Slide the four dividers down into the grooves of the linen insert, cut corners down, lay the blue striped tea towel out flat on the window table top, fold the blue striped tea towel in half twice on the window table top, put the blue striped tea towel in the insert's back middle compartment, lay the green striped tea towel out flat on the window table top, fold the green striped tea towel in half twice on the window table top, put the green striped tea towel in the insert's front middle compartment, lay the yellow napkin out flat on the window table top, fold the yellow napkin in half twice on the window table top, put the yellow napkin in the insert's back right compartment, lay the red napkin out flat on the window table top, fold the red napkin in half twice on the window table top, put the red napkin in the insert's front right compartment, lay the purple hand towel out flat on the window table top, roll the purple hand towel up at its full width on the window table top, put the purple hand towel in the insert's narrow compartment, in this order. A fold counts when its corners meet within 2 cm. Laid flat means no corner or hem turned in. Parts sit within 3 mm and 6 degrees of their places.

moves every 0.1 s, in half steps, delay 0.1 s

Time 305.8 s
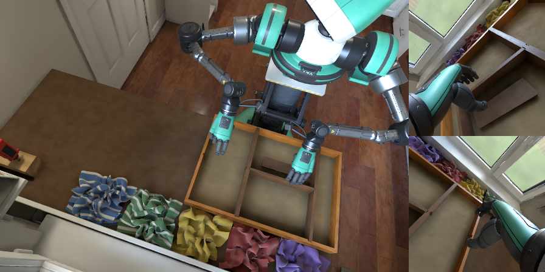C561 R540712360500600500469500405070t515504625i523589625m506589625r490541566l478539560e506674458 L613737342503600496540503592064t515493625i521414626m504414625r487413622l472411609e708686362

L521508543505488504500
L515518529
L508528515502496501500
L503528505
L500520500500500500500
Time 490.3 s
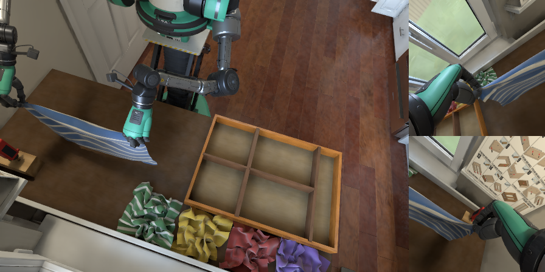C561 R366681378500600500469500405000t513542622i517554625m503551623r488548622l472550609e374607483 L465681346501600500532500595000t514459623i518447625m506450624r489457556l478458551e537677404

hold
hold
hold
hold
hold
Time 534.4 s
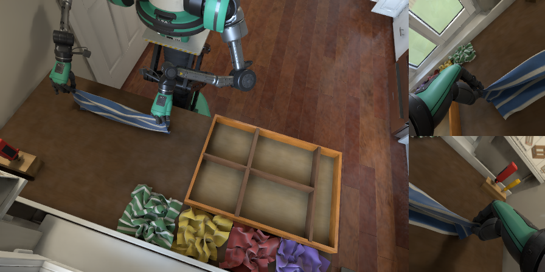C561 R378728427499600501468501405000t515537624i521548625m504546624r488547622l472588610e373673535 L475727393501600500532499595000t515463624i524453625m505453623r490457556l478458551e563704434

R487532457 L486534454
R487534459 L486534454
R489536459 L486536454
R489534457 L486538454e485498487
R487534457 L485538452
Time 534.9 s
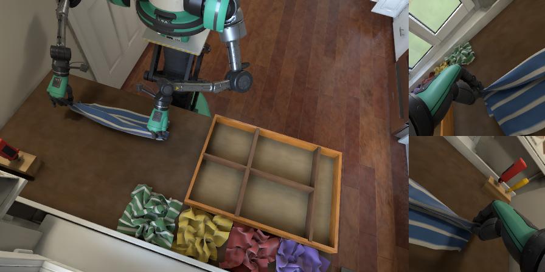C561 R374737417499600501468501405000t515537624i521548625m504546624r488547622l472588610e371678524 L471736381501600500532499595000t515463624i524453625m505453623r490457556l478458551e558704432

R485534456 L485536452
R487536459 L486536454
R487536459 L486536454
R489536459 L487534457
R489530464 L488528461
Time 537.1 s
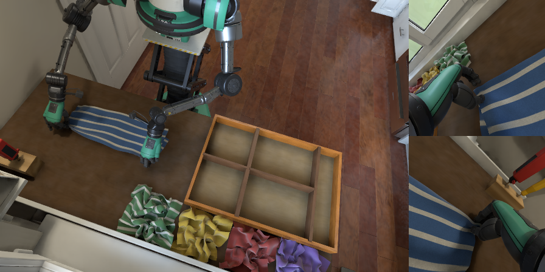C561 R368753398499600500468500405000t515537624i521548625m504546624r488547622l472588610e378694505 L465753361501600500532500595031t515476624i523430625m506430625r490460565l479461558e547704427

L501492498
L499484498
L499476498
L501472498
L501468498
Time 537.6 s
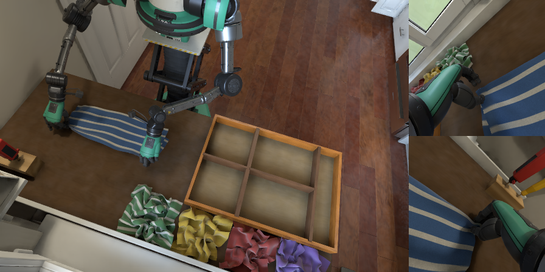C561 R368753398499600500468500405000t515537624i521548625m504546624r488547622l472588610e378694505 L465749360501600500531500595030t515476624i523430625m506431625r490460566l479461559e547703426

L500468500
L500474500
L500484500
L502492501
hold
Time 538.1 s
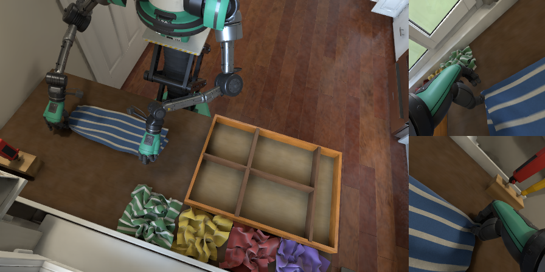C561 R368753398499600500468500405000t515537624i521548625m504546624r488547622l472588610e378694505 L465743360501600500532500595030t515476624i523430625m506431625r490460566l479461559e547702425

hold
hold
L502500507500506500500e511496497
L505500512500512500500
L510500517499518502500
L512502524499522502500
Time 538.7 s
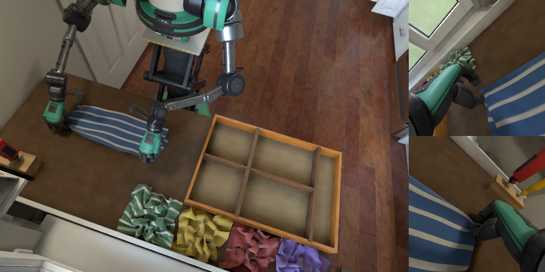C561 R368753398499600500468500405000t515537624i521548625m504546624r488547622l472588610e378694505 L465743362501600500537500593030t515476624i523430625m506431625r490460566l479461559e549702424

L517502530498526501500
L517500534498530501500
L519502536499532502500
L519502535500532500500
L519502535500530500500
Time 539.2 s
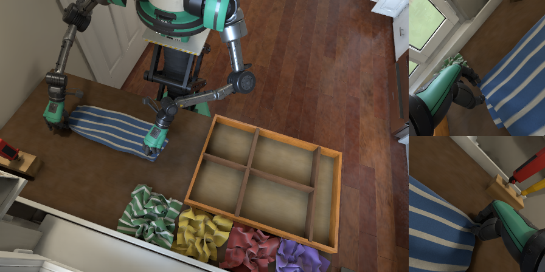C561 R368753398499600500468500405000t515537624i521548625m504546624r488547622l472588610e378694505 L470743370499600498559502581030t515476624i523430625m506431625r490460566l479461559e560700427

L519500535499532502500
L519500536499532502500
L519504535499530502500
L515514527500522500500
L509522519500512500500
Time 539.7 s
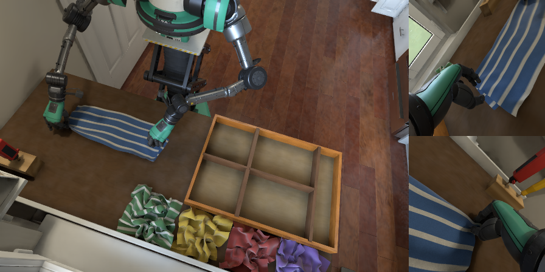C561 R368753398499600500468500405000t515537624i521548625m504546624r488547622l472588610e378694505 L475745379498600497579503561030t515476624i523430625m506431625r490460566l479461559e573696429

L506524514
L504518509
hold
L502502501
L500500500
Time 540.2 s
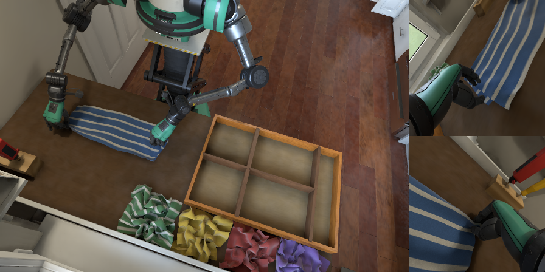C561 R368753398499600500468500405000t515537624i521548625m504546624r488547622l472588610e378694505 L475748381498600497580503559030t515476624i523430625m506431625r490460566l479461559e574696431

L500500500
L500502500
L502506499
L504512499502500501500
L504518499
L506522502
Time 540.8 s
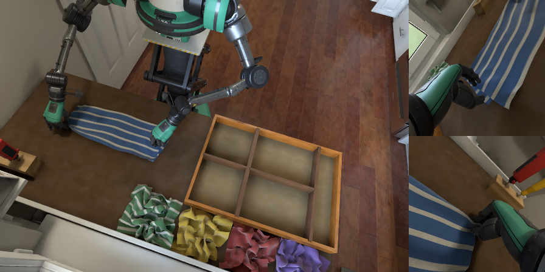C561 R368753398499600500468500405000t515537624i521548625m504546624r488547622l472588610e378694505 L476750381498600498580503559030t515476624i523430625m506431625r490460566l479461559e574696431

L506520502
L504514499
hold
L500502500
hold
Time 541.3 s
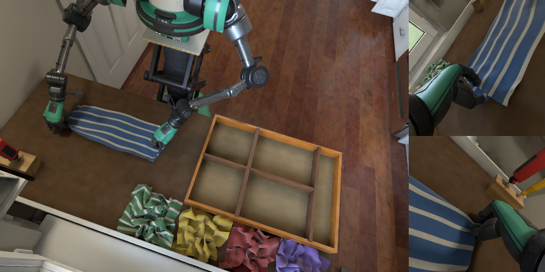C561 R368753398499600500468500405000t515537624i521548625m504546624r488547622l472588610e378694505 L477754381497600498580503559030t515476624i523430625m506431625r490460566l479461559e574697432

hold
hold
L500500500
L500502500
L500504500
hold
L500502500
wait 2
L499502498500492500500t500507500i500494500m500492500
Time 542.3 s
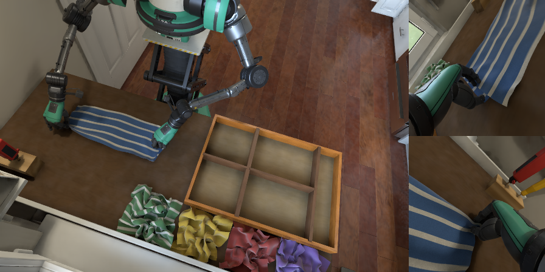C561 R368753398499600500468500405000t515537624i521548625m504546624r488547622l472588610e378694505 L477755381497600498580503559030t515476624i523430625m506431625r490460566l479461559e574697432

L496504491500476500500t500514500i500489501m500485500
L494504486498466499500t500522499i500484500m500478499
L495504482498466499500t501527498i500483500m500475498
L495502482500470500500t501530497i500484500m500475498
L497502481500474500500t501527495i500485500m500486500
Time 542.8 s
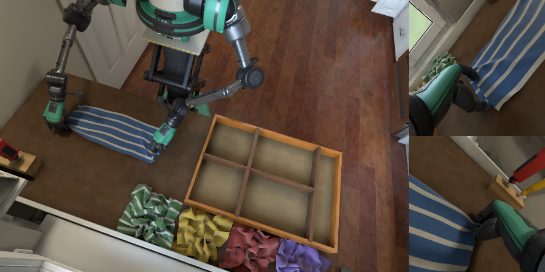C561 R368753398499600500468500405000t515537624i521548625m504546624r488547622l472588610e378694505 L476755378498600497568504574070t515496624i523413625m506408624r490460566l479461559e570701435

L495500482498480499500t501521493i500489499m500494501
L495500482498484499500t500504499i500492499
L495500482498488499500t499492503i500492497m500500501
L493500481500492500500t499489505i500496499
L496502486500494500500i500499500
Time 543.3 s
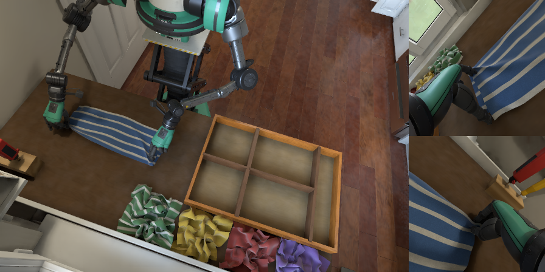C561 R368753398499600500468500405000t515537624i521548625m504546624r488547622l472588610e378694505 L474755373498600497553504584096t515517621i524393624m507393625r490460566l479461559e564705435

L498504493i500502501
Lt500498501
hold
Lt501497501
Lt501497501m499501501
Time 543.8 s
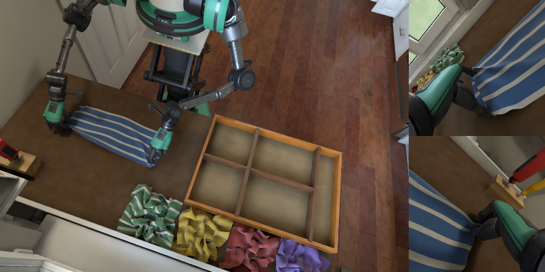C561 R368753398499600500468500405000t515537624i521548625m504546624r488547622l472588610e378694505 L474755372498600497552504586096t515514622i524394624m507393625r490460566l479461559e563705435

Lt501497501
L500490500t500497501
L502472501t500497501m499500500
L502466501t500499500
Lt500501500
L500494500m501500499
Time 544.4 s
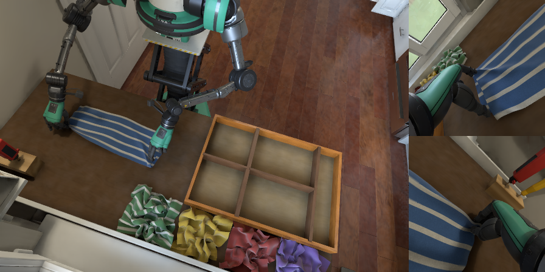C561 R368753398499600500468500405000t515537624i521548625m504546624r488547622l472588610e378694505 L474750372498600497552504586096t515510623i524394624m506394626r490460566l479461559e563704434

L500498500m501500500
hold
L500498500500502500500t500490501i500505501m500505500
L502496501499508502500t500485501i500511501m500511500
L502496499499512502500t500486501i500512501m500511500
L504500499499514502500t500495500i500511500m500512500
